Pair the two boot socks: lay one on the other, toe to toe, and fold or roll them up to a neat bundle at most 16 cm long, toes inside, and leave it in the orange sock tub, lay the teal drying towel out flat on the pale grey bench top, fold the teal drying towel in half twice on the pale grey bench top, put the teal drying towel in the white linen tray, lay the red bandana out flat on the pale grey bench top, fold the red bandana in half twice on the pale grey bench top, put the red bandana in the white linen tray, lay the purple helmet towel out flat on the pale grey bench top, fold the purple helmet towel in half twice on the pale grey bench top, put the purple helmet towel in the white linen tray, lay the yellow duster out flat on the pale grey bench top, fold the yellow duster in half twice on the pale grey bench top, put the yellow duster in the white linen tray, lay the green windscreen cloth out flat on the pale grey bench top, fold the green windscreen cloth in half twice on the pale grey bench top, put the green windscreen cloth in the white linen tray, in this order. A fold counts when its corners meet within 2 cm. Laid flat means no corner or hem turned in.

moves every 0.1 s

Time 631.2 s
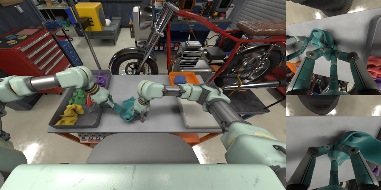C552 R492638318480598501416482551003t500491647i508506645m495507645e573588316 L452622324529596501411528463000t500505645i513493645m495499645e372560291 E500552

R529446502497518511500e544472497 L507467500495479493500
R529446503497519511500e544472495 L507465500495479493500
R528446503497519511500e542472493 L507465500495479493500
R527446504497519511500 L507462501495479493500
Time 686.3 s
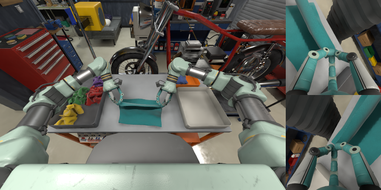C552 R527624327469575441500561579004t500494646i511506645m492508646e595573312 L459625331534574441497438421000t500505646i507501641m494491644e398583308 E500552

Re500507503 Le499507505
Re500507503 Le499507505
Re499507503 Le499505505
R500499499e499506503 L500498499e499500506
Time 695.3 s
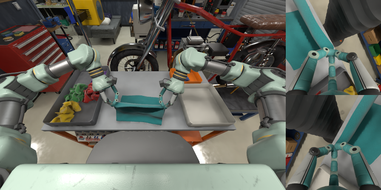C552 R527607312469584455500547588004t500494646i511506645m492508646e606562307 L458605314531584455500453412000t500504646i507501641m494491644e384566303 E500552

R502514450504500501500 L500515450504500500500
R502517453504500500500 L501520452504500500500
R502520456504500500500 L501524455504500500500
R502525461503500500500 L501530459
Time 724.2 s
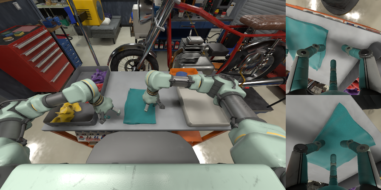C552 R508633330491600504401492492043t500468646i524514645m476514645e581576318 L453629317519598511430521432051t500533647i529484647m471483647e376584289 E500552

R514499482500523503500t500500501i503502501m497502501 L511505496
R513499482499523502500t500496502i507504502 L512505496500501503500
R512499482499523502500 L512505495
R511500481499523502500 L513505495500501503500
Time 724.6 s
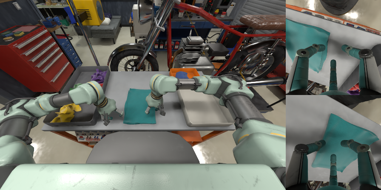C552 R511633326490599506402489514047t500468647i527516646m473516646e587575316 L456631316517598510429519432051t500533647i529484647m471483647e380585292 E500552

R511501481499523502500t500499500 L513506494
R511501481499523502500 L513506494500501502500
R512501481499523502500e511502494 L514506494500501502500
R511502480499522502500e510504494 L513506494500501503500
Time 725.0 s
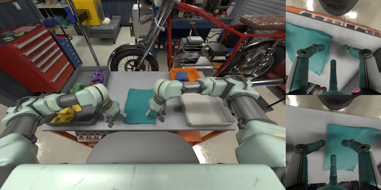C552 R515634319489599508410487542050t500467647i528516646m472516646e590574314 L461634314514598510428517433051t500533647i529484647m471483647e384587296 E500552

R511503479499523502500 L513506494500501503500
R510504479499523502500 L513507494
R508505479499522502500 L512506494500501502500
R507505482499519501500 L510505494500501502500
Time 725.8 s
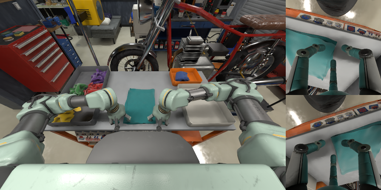C552 R519637310489599510431486571050t500467647i528516646m472516646e594576312 L466637312510599510426514434051t500533647i529484647m471483647e391589301 E500552

hold
hold
L500499499
hold
hold
L499500499
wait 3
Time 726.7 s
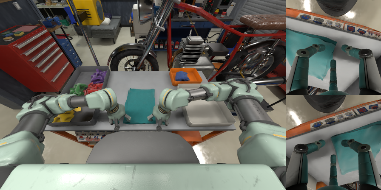C552 R519637310489599510431486571050t500467647i528516646m472516646e594576312 L466637312510599510426514434051t500533647i529484647m471483647e391590300 E500552

hold
R498503500500500499500t500503499i497498499m503498499 L502502501500498501500t500497499i496502499m504503499
R496507501500501499500t500510497i489493496m511493496 L503507502499497501500t500491497i488506496m512507496
R494514502499502498500t500504499i496497499m504497499 L505514504498494502500t500496499i495503498m505503498
R494519503498503498500t500510497i488493496m512493496 L505519505498492502500t500501501i502499501m498499501e510516498
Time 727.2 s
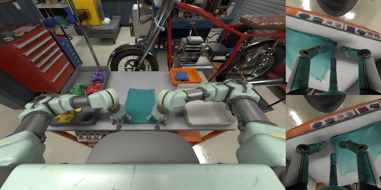C552 R518639310490599510432487572035t500474645i522512644m478512644e593577312 L467639313509599509428513432035t500527645i521488644m479488645e392591301 E500552

R495523501t500495502i505503503m495503503 L505522504498493502500
R497524500499502499500 L503523502499495501500
R498521498i508505503m492505503 L501520500
R499515498 L501515499500498500500
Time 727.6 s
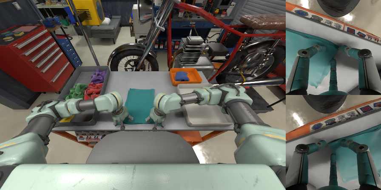C552 R517647311492599508433489574043t500470646i525514647m475514647e590583311 L468647314507599508433510427045t500531647i527485647m474485647e395596299 E500552

R499508498 L501508499
R500503499500500500500
L500502499
Ri502501501
hold
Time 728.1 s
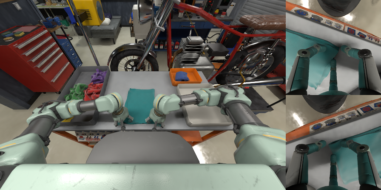C552 R517649311492599508433489574045t500469646i525515646m474515647e590584311 L468649314507599508433511426045t500531646i526485646m473485647e395598298 E500552

Ri503501501 Li501499501
Rt500504500i497498501m504497500 Lt500495500i496502501m505503500
hold
Rt500505500i497497500m504497500 Li496502500m505503500
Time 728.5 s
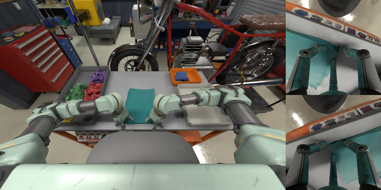C552 R516649311492599508433489574039t500473646i524514647m476513647e590585311 L468649314507599508433511426038t500527646i524486647m477487647e395598298 E500552

Rt500505500i496497500m505497500 Lt500495500i495502500m505503500
Rt500504500i496497500m505498500 Lt500495500i495502500m505503500
Rt500505500m505498500 Li499501500m505503500
Rt500505500i500499500m505497500 Lt500495500i501500500m505503500
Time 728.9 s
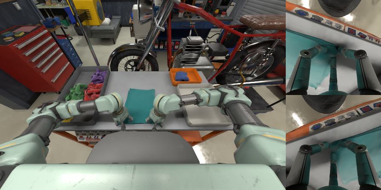C552 R516649311492599508433489574031t500478646i523513647m480512647e590585311 L468649314508599508433511426030t500522646i523487647m482490647e395598298 E500552

Rt500505500m505497500 Lt500495500m505503500
Rt500505500m505497499 Lt500495500m505503499
Rt500505500m506496499 Lt500495500m506503499
Rt500505500 Lt500495500
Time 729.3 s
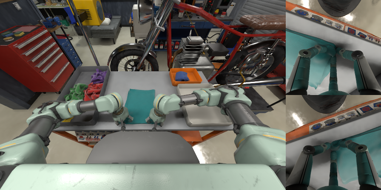C552 R516649311492599508433489574025t500484647i524514647m485509647e590585311 L468649314508599508433511426023t500515647i524486646m487492647e395598298 E500552

Rt500505500m505497500 Lt500495500m504503500
Rt500505500m505497500 Lt500495500m504503500
Rt500506500m506496499 Lt500495500m504503500
Rt500506499m507496499 Lt500495500m505503500
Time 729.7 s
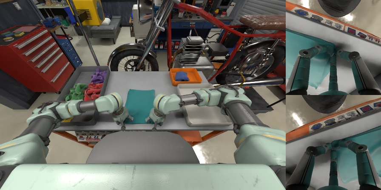C552 R517649311492599508433489574021t500488648i524514647m487508648e590585311 L468649314508599508433511426016t500510647i524486646m490494647e395598298 E500552

Rt500507499i499500500m502498499 Lt500495500m505503500
Rt500507499 Lt500494499m505503499
Rt500507499 Lt500494499m506504499
Rt500507499i499499500 Lt500493499m506504499
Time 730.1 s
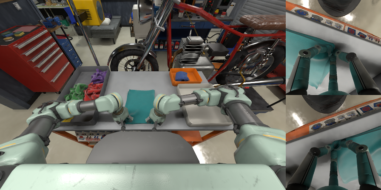C552 R517648311492599508433489574018t500493648i524515647m487509648e590584311 L468649314507599508433511426011t500505647i524486646m495496648e395598298 E500552

R501502499t500507499i500499500
Rt500509495i490493496m513492493 Lt500493496i493504498m508506495
R501500499t500516489i479487490m523486485 L500500498500499500500t500485491i482510493m518512487
R501496498499503501500t500522484i472482484m530481478 L500496497500497499500t500478485i473516486m527517477
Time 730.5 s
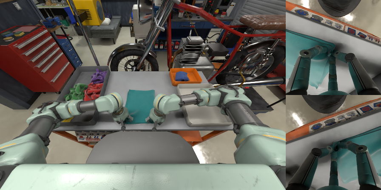C552 R516649311492599508433489574012t500497646i521515645m489509647e590585311 L468649314508599508434511426007t500503647i522487646m497495647e395598298 E500552

R501490496499505502500t500520486 L500490496500495498500t500478485i473516485m526518476
R502484495499509503500t500516489i479484487m523485482e507495499 L499483496500492497500
R502478495500510504500 L499477494499490496500i478514486
R502475495500512505500i481485488 L499474494499488495500
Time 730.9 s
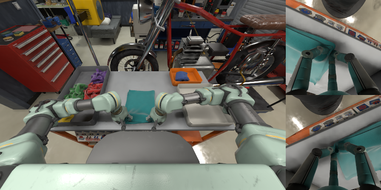C552 R516644310489599508441487580003t500501644i516513644m494505645e592583310 L468644312511599508441513420003t500501646i518489645m499494647e394596298 E500552

R501475495499511505500 L499474494499489495500
R501478495499510504500 L500478495500490496500
R500484496499507503500 L500484496500493497500
R500490497
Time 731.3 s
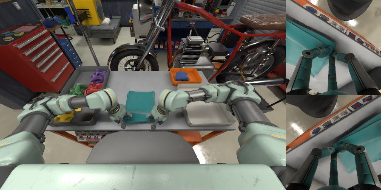C552 R516637309485599509450485585003t500501644i516512644m494505645e594579311 L468638311515599509450515415002t500501646i518490645m499494647e391591300 E500552

hold
hold
L500498499
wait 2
R500498499 L500498499
R499497499 L501497499
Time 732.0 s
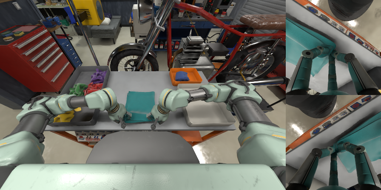C552 R516637309485598508451485586003t500501644i516512644m494505645e594578311 L468637311515598509451515414002t500501646i518490645m499494647e391590300 E500552

R498495499 L502496499
R497495498 L502495499
R497495498 L503495499
R497495498 L503495499
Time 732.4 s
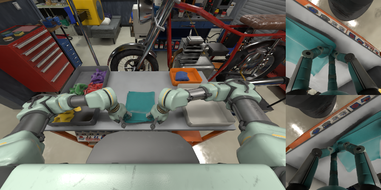C552 R515635309485598508451485586003t500501644i516512644m494505645e593577312 L469636311515598509451515414002t500501646i518490645m499494647e392589301 E500552

R498495499 L503495498
R498495499 L503495498
hold
R499497499
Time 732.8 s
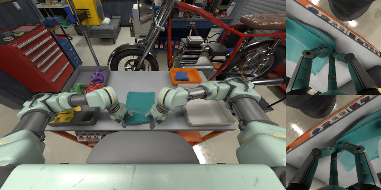C552 R515634309485598508451485586003t500501644i515512644m494505645e592576313 L469635311515598509451515414002t500501646i518490645m499494647e392588302 E500552

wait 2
L500498499
R500498499
R501494498498502501500 L500494498498498499500
R502489497495505501500 L500489496495495499500e499494502
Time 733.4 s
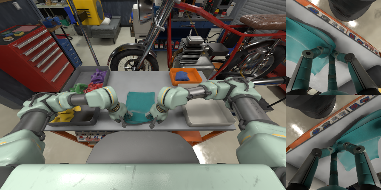C552 R515633308484598508452486586003t500501644i515512644m494505645e592575313 L470634311515598508452515414002t500501646i518490645m499494647e392588302 E500552

R503482496491509502500 L499482495491491498500
R504476496488512502500 L499476495487488498500
R505475496485514503500 L499475496485486497500
R505476497484515503500 L499476497484485497500
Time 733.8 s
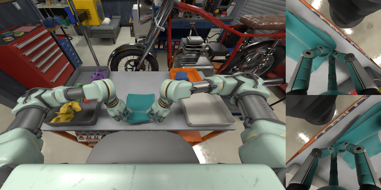C552 R516627307482598497464497593003t500501644i516511644m494505645e595570313 L469628309517598497464503407002t500501645i518491645m499494647e391583304 E500552

R504481499484515502500 L499481499484485498500
R503485500484515501500 L499485501484485499500
R501489503483515499500 L499489503483485500500
R500492506483515498500e499496501 L500491505483485502500
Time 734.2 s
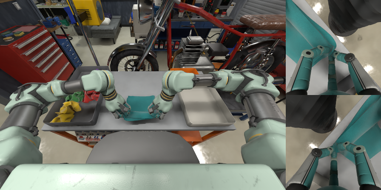C552 R516622307480596482480514597003t500501644i516511644m494505645e598565312 L469623309520596482480486403002t500501645i518492645m500494646e390577305 E500552

R500494509483514497500 L500493508483486503500t500481487
R500495511483514497500 L500495510483486503500e507494507
R501498516483511497500 L499498515483489503500e509498508
R501501521483508497500 L499502521483492502500
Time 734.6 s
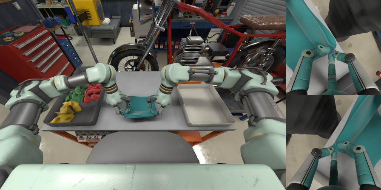C552 R516621311479592466495533594003t500501644i516510644m494506645e597564313 L469622313520592466495467406002t500501645i518493644m500494646e391575307 E500552

R501505526484505498500 L499505526484495502500i478509487
R501509529485504498500 L499508529485496501500
R501514528486503499500 L499513528486498501500
R501518526488501499500 L500518526488499501500
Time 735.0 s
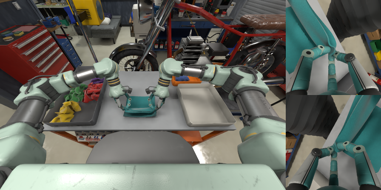C552 R516624320479585452499549587002t500501644i516510644m494505645e591565315 L469625322521585452499451413002t500501645i518494644m500493646e397574310 E500552

R500519519491500499500 L500519520491500501500
R500516513494500499500 L500517513494500500500
R500510506 L499511506
R500505502
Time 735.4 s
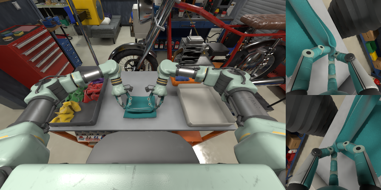C552 R516629324479581445500556583002t500501644i516509644m494505645e586569317 L468630326521581445499444417002t500501645i518494644m500493646e402577312 E500552

hold
hold
hold
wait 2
R501498504 L500498504
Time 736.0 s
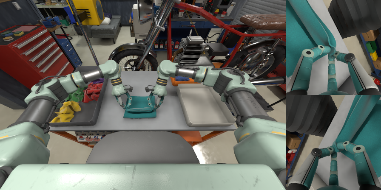C552 R516630325479581446500556583002t500501644i516509644m494505645e585569317 L468631326521581446499445417002t500501645i518494644m500493646e402577313 E500552

R501499510 L500498510
R501499518499500500500 L500499518499500501500
R501500524 L500501524
R501501527 L500502528
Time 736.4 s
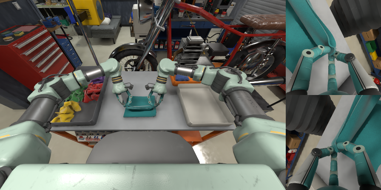C552 R516630330479581445500556583002t500501644i516509644m494505645e582569319 L469631331521581445500444417002t500501645i518494644m500493646e406576315 E500552

R501502528499500500500 L500502529499500500500
R501503527500500500500 L500504528
R501505526 L501506527
R501509524 L500509526501500500500
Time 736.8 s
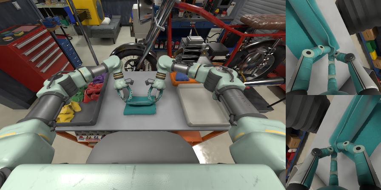C552 R517631338479580444500557582002t500501644i516509644m494505645e576569320 L469632339521580444500443418002t500501645i518494644m500493646e413575318 E500552

R501513521502500500500 L500511524502500500500
R501514517 L500512518
R500511513 L500511512
R500506507 L500507506
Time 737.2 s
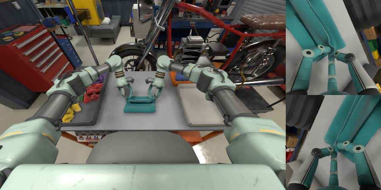C552 R517635346479581445499556583002t500501644i516509644m494505645e569571321 L469636348521581445499444417002t500501645i518494644m500493646e421577320 E500552

L499502502
hold
hold
R501500501 L500500500501500500500
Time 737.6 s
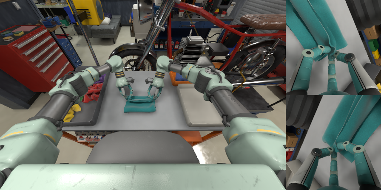C552 R517636347479581445499556583002t500501644i516509644m494505645e568572322 L469637349521581445499444417002t500501645i518494644m500493646e422577320 E500552

R501502504 L500502502
R501505508501500500500 L501505504502500500500
R501507510502500500500 L501507506
R501508510503500500500 L501508507502500501500
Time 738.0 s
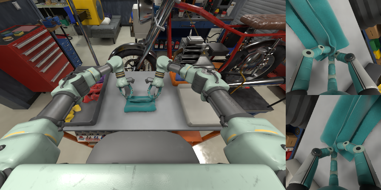C552 R517638350479582446499555584002t500501644i516509644m494505645e565573322 L469639351521582446499445416002t500501645i518494644m500493646e424578320 E500552

R501507509 L501507508502500501500
R501505508502501499500e482510499 L501506506502500500500
R502504506502501499500e483510499 L501504504502500500500
Le511505500
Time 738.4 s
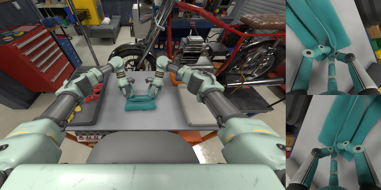C552 R517641353479583448500553585002t500501644i516509644m494505645e561575322 L469642353521583448499447415002t500501645i518494644m500494646e427579321 E500552

L500500500
hold
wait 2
R501498498500500500500 Li478508488m524518478
Rt500505495i487492493m512491490 Lt500492493i484505493m514512487
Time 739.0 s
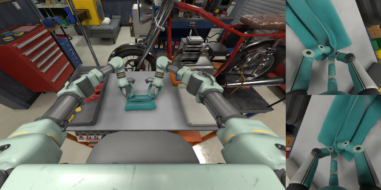C552 R517641353479583449500553585002t500501644i516509644m494505645e560576322 L469642354521583448499447415002t500501645i518494644m500493646e428580320 E500552

Rt500485501i499500500m494501499 Lt500513499i497497499m492499497
Rt500472502i509505502m481509501 Lt500527501i506492502m477491500
Rt500474502i510508503m480511503 Lt500526502i508489503m474489501
Rt500479502i510508503 Lt500522502i510490503m476490502
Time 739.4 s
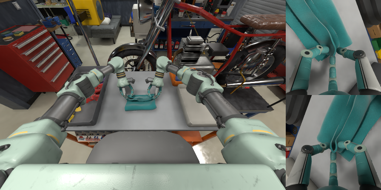C552 R517641353479583448500553585031t500477646i522512645m481511645e560576322 L469642354520583448500447415029t500523646i522488646m484488646e428580320 E500552

Rt500492500i505504501 Lt500508500i505496501m489496501
Rt500498500i501501500 Lt500502500i501499500m497500500
Rt500501500m499501500 Li499501500m501501500
hold
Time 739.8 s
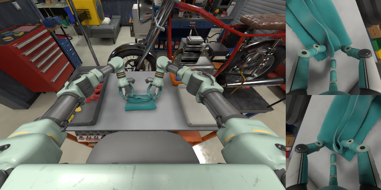C552 R517641353479583448500553585045t500469646i527516647m474515647e560576322 L469642354520583448500447415046t500531646i526484647m473484646e428580320 E500552

hold
hold
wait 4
R500498497 L500498497
hold
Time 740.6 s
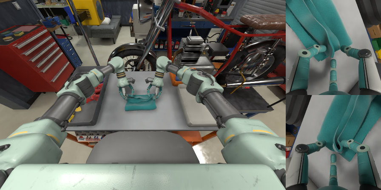C552 R517641353479583448500553585045t500470647i527516647m474515647e560576322 L469642354520583448499447415045t500530646i526485647m474485646e428580320 E500552

L500498497
L500498497
hold
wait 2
R500499502504500500500 L499498503504500500500
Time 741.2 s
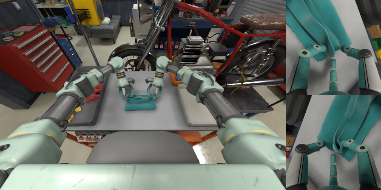C552 R517641353479583448500553585045t500470647i527516647m474515647e560576322 L469642353521583448500447415045t500530646i526485647m474485646e428580320 E500552

R501499507508500500500 L499498508508500500500
R503498514513500500500 L497498515514500500500
R504498520517500500500 L496498520517500501500
R505498524520499499500 L493498523519500501500
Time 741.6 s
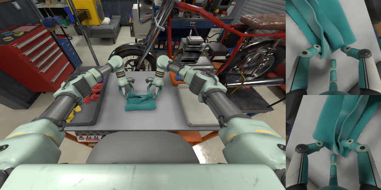C552 R518641357479588458500543590045t500470647i527516647m474515647e564575321 L468642358520589458500458409045t500530646i526485647m474485646e424580320 E500552

R506498525521499499500 L493497525520500502500
R508497524521499498500 L490497524521500502500
R511495522521500499500 L490494522521500502500
R512488518519500500500 L489488518519500501500
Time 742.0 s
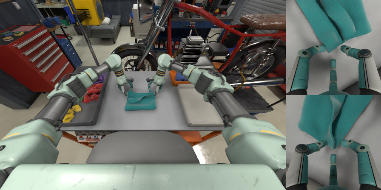C552 R520641366482596479500521598045t500470647i527516647m474515647e570574321 L466642367518596479500479402045t500530646i526485647m474485646e419579318 E500552

R513481514516500501500 L489480514516500499500
R512475510513500502500 L489474510513500498500
R511473506510500502500 L490472506511500498500
R508476503508500502500 L493476503508500498500
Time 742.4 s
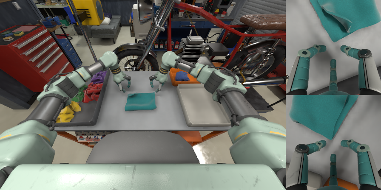C552 R524635371480598495500505600045t500470647i527516647m474515647e579571319 L462635372520598495500495400045t500530646i526485647m474485646e411577316 E500552

R506481501506500501500 L495482501506500499500
R504488499 L497489499
hold
L500497499
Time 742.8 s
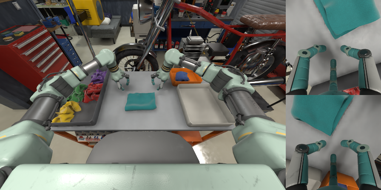C552 R526631372479598500500499600045t500470647i527516647m474515647e583569318 L461631373520598500500500400045t500530646i526485647m474485646e407576315 E500552

hold
hold
hold
hold
L498498495501504499500t500501500i502500500m499499500
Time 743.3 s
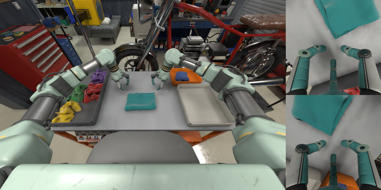C552 R526630372479598500500500600045t500470647i527516647m474515647e584569318 L461631373520598500500500400045t500530646i526485647m474485646e407576315 E500552

L496498492503508498500
L493497488505513496500
L492496485506517495500t500501500
L491496483507520494500
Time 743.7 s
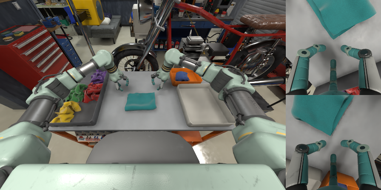C552 R526630372479598500500500600045t500470647i527516647m474515647e583569318 L460631371523597502491504401047t500531646i528485647m473484646e402577312 E500552

L492496482507521494500
L492497481507522494500
L493498481507522494500
L493499481507522494500
